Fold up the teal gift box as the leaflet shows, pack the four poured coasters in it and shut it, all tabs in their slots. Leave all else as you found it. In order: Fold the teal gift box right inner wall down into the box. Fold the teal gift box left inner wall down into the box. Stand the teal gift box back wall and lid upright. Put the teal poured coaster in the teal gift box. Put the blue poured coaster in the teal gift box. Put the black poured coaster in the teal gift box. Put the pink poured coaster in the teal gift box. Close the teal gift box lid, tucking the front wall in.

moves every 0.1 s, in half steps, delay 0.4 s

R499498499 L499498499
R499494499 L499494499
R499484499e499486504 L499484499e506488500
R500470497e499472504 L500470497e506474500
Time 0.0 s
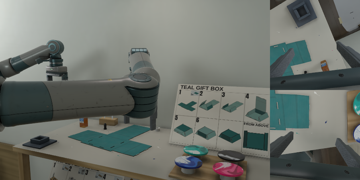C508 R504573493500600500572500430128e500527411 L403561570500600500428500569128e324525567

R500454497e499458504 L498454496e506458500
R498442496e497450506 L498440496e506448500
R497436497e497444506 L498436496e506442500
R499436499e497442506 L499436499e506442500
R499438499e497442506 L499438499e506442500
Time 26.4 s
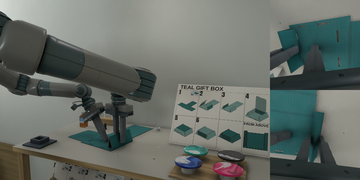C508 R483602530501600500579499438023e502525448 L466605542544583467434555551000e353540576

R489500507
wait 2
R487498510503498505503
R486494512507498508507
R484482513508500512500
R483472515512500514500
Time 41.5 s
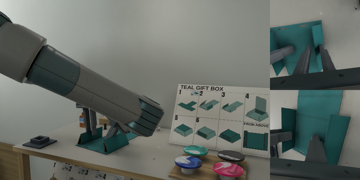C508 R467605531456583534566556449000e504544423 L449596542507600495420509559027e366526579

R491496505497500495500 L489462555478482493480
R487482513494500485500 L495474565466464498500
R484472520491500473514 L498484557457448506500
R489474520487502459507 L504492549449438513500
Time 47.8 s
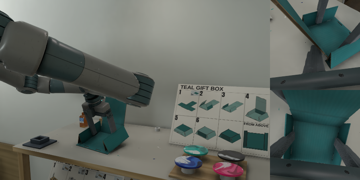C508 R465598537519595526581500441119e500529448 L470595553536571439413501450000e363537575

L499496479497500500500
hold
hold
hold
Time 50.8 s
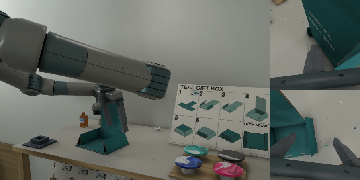C508 R485582516520597514555501416112e512520432 L476598548535571438413500451000e370539572

R663502423500462497500
R662506425500462500500
R643510432501472498500
R610510445501482498500
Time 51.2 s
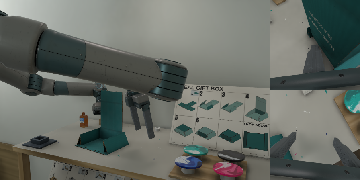C508 R514583500521597510541501409112e518517410 L476598548535571438413500451000e370539572

R566506465
hold
hold
L497498500
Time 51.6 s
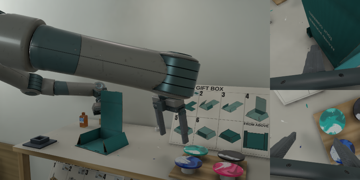C508 R541584488519597514559501419112e521513393 L476598547535571439413500450000e370539572

hold
hold
hold
hold
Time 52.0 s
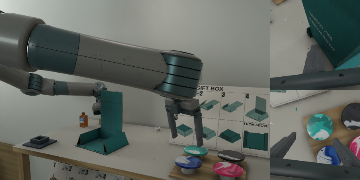C508 R550585483519597516562501422112e521512389 L476598547535571439413500451000e370539572

R496498502 L496498502
hold
R496498502
hold
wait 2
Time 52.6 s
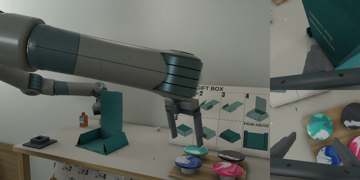C508 R550585483519597516562500422112e521512389 L476598548535571438413500451000e370539572

R506496502500512500500
R515494504500526500500
R525494510500548500500
R534496512500564500500
R536498513498570499500
R535498510498568499500
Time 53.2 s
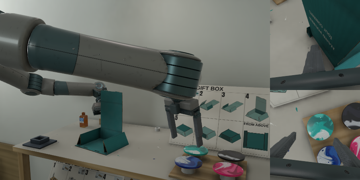C508 R550585484519597515561500421112e521513390 L476598548535571438413500451000e370539572

R527498508498554499500
R518496504501536498500
R509496502501518498500
hold
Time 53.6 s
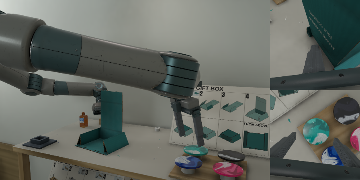C508 R555585486522597508532501405112e521513397 L476598548535571439413500451000e370539572

hold
hold
R500524497
R500550497
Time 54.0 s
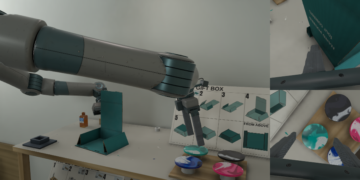C508 R559585487524597502507500400112e520514403 L476598548535571438413500451000e370539572

R500566497
R498560499
R498540499
hold
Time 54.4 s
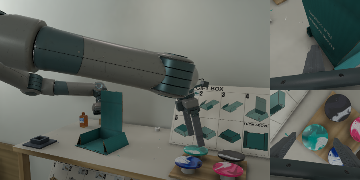C508 R560587487524597502506500400112e520514404 L476598548535571438413500451000e370539572

hold
hold
hold
R498498499500502500474
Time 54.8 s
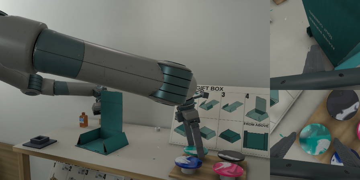C508 R560597487524597502506500400112e519519404 L476598548535571438413500451000e370539572

hold
hold
R497496500
R494478501
R492448501500498500492
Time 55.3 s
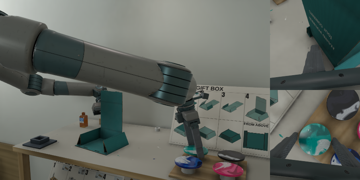C508 R560597487524597502506500400104e519519405 L476598548535571438413500451000e370539572

R470424509500496500500
R429420525500492500500
R388434538500488500500
R357458548498486499500
R344480552499484502500e491514544
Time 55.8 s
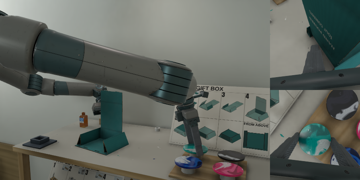C508 R560594487524597502506500400093e519518404 L476598548535571438413500451000e370539572

R340494557499484502500e487524558
R337502560499484502500
R335504560499484502500
R332504560499484502500
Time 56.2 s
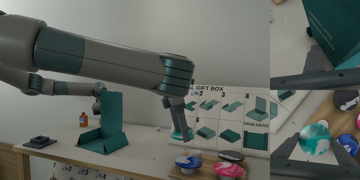C508 R544583492525597503512501401093e520514405 L476598548535571438413500451000e370539572

R335500563500486500500
R340502567502488501500
R344504570502490501500
R349508574
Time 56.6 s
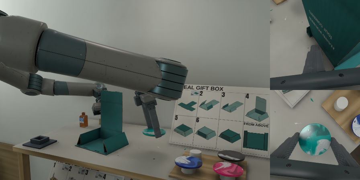C508 R517583502524597505521500402093e517518415 L476598548535571438413500451000e370539572

R352512579500494500500
R371514576500494500500e427526611
R396516566
R433512546502498501500
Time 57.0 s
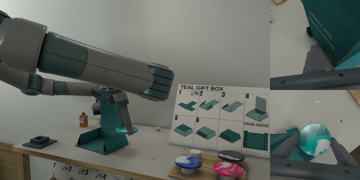C508 R489583513524597507528500404093e511521433 L476598548535571438413500451000e370539572

R466508524
hold
hold
hold
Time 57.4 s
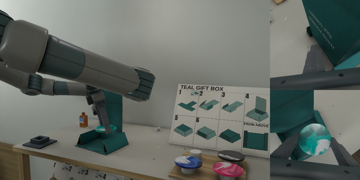C508 R467586526524597507531499405093e499525452 L476598548535571438413500451000e370539572

hold
hold
hold
R501498496
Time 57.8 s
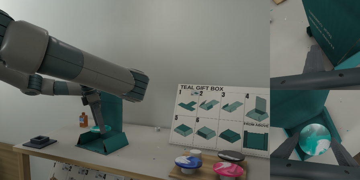C508 R462587529523597508531500405093e496526455 L476598548535571438413500451000e370539572

hold
R501498496
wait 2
R502524494
R505550491
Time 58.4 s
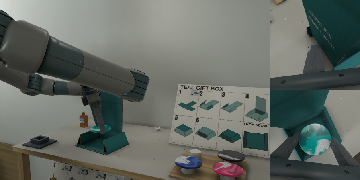C508 R462587529523597508531500405093e496526455 L476598548535571438413500451000e370539572

R505578491
R504584495
R501572498
R498552499
R498528499
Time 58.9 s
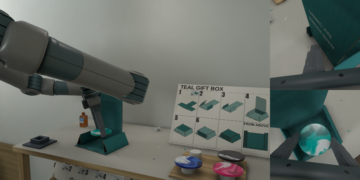C508 R463592529523597508531500405093e496528454 L476598548535571438413500451000e370539572

hold
hold
hold
R500504497500500500514
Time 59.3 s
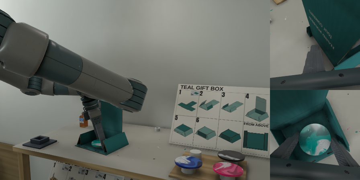C508 R463604529523597508531500405093e494534453 L476598548535571438413500451000e370539572

R500504497500500500510
hold
hold
R500500497
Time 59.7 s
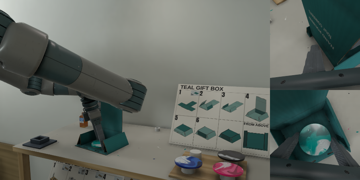C508 R463605529523597508531500405093e494535453 L476598548535571438413500451000e370539571

R497482498
R496458499e504488508
R493422499e508470512
R498400493500500500505e515458510
R524398470500502500500e538432487
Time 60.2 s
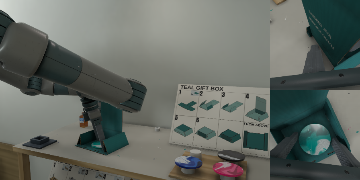C508 R463605529523597508531500405103e494535453 L476598548535571438413500451000e370539571

R557414441e563424453
R594442414500504500500e578436411
R619466395500506500503
R632482385499508502500
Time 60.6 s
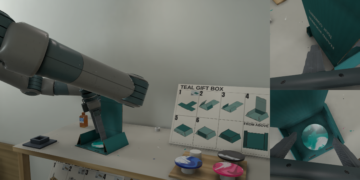C508 R463592528523597508531500405108e496530454 L476598548535571438413500451000e370539572

R636488381499508502500
R633496381499510502500
R630502381498512499500
R629504383498516499500
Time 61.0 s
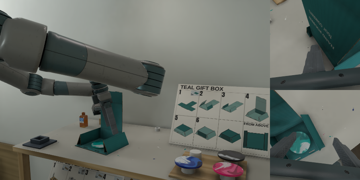C508 R479583515524597508529501404111e508520441 L476598548535571438413500451000e370539572

R630504381498518499504
R633504384500520500500
R634504387500522500497
R634504389500520500500
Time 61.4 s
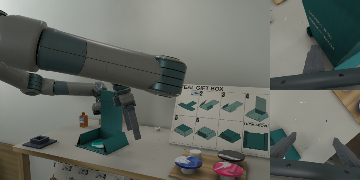C508 R502582495523597506523500403111e518516415 L476598548535571438413500451000e370539572

R627506392498516499500
R610508406498510499500
R586508428
R552506457
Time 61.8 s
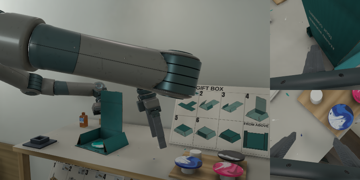C508 R525583476524597503512501401112e521513392 L476598548535571438413500451000e370539572

R523502480
hold
hold
hold
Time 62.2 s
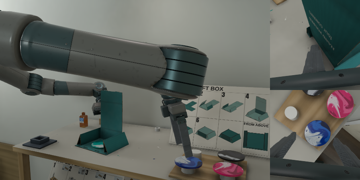C508 R544585461524597501506500400112e520510376 L476598548535571439413500450000e370539572

hold
hold
R496496502
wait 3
R502524501
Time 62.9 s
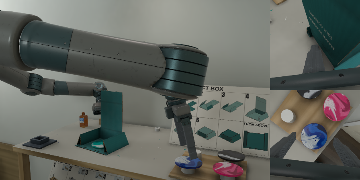C508 R546586459524597501506500400112e519510374 L476598548535571438413500451000e370539572

R506548499501502498500
R507562498
R506554499
R501534498
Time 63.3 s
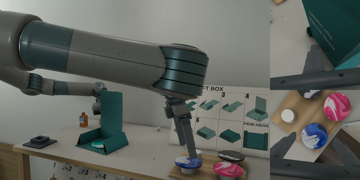C508 R546585459524597501506500400112e519510374 L476598548535571438413500451000e370539572

R498516499
hold
hold
hold
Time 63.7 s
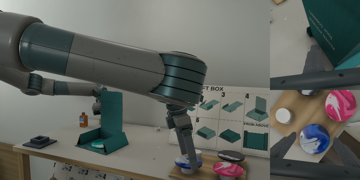C508 R547595459524597501505500400112e519514375 L476598548535571439413500451000e370539572

R497496500500500500474
hold
hold
hold
R497492500
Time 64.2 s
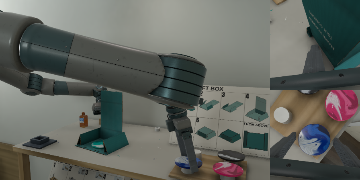C508 R547597459525597501505500400112e518515375 L476598548535571439413500451000e370539572

R496464502500498500491
R488434508
R458416533500494500500
R423422559500490500500
R392446585500486500500
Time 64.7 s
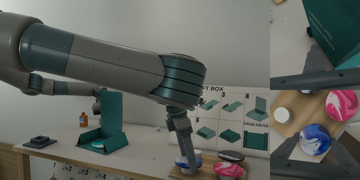C508 R547596459524597501505500400094e519515375 L476598548535571438413500451000e370539572

R375472600498484499500
R364492609499484502500
R361500614499484502500e499520632
R361500614500484500500
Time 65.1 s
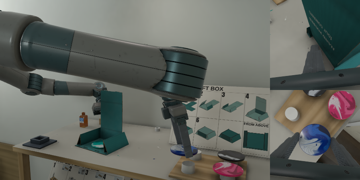C508 R541585464524597503508501400093e520511378 L476598548535571439413500451000e370539572

R365500612500484500500
R365502612502486501500
R365502612502488501500
R365504612502490501500
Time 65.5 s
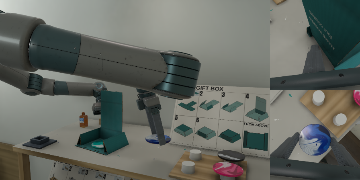C508 R520582482524597504517500401093e521513396 L476598548535571438413500451000e370539572

R365504612500490500500
R367506609500492500500
R371506602
R389510585503496500500
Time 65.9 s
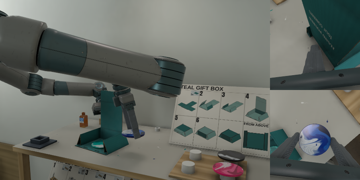C508 R496583501524597506525500403093e517517420 L476598548535571438413500451000e370539572

R415514565
R449512539
hold
hold
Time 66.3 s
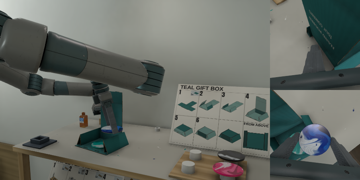C508 R474584520523597507530499405093e506520445 L476598548535571438413500451000e370539572

hold
hold
hold
hold
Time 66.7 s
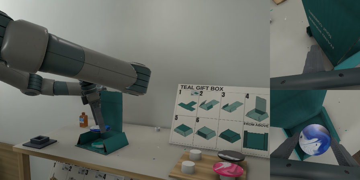C508 R462586529524597508531500405093e498521456 L476598548535571438413500451000e370539572

hold
R502498497
hold
R502498497
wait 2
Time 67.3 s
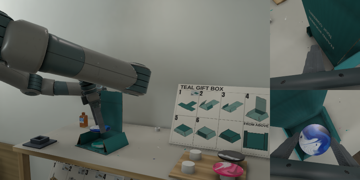C508 R462586529523597508531500405093e498522456 L476598548535571438413500451000e370539572

hold
R498526496
R498554496
R498576493
R498578493e486550489
R498564493
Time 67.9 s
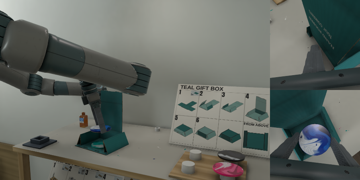C508 R463586529523597508531500405093e498522456 L476598548535571438413500451000e370539572

R496548492
R497526495
R498512496500500500500
hold
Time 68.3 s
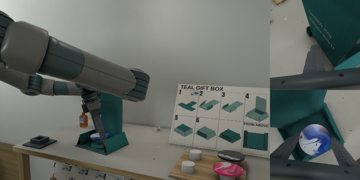C508 R463597528523597508531500405093e497527455 L476598548535571438413500451000e370539572

R500504497
hold
hold
hold
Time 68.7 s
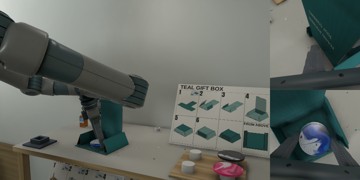C508 R462603528523597509531501405093e496531453 L476598548535571438413500451000e370539572

hold
R500504497497500500514
R500504497497500500510
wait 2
R498484499
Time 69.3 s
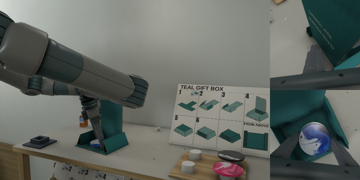C508 R462603528523597509531501405096e496531453 L476598548535571438413500451000e370539572

R497466500
R498440503
R496420502
R513412490500500500505
